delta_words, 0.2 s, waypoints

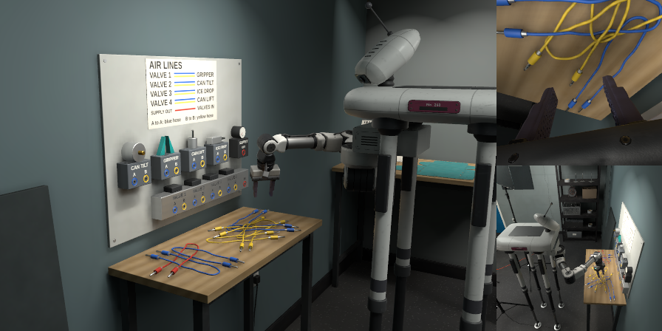R 61 488 1929, -5 95 31, -98 1 -21, 55. Base. Camera 1491, 0 19 98, 100 0 0

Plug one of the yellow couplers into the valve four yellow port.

R left 7 down 17 away 28 tipaway 6 cw 14 tipleft 1 close 11 B500500500
